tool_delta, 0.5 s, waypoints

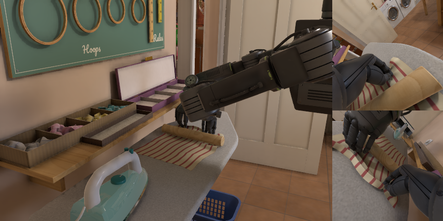R 88 465 1244, -2 100 -2, -50 -3 -86, 0, tips 11 43 100, 18 47 106, 0 46 105, -10 40 103, -24 41 92. L 187 469 1133, 1 100 1, -50 2 -87, 0, tips 12 -44 100, 18 -44 105, 3 -43 104, -11 -40 102, -23 -42 92. Base. Camera 1366, 0 30 95, 100 0 0

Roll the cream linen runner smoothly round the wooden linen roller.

R502507489502500500500t508529477i498474486m504487493r500500500l500500500 L498497486499500500513t500518504i500492501m500491502r500487500l499489500
